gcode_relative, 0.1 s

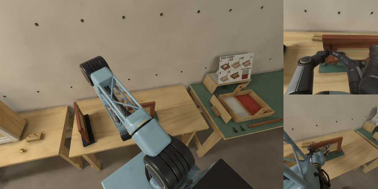R 602 -109 217, 79 -40 -47, -45 -89 0, 4, tips 0 -15 176, 30 118 162, 0 12 178, -30 106 172. Camera 4 157 1178, 54 -39 -74, -59 -81 0

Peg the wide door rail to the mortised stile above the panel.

G91 G1 X0.0 Y0.0 Z0.0 A0.0 B0.0 C0.0 S0.0
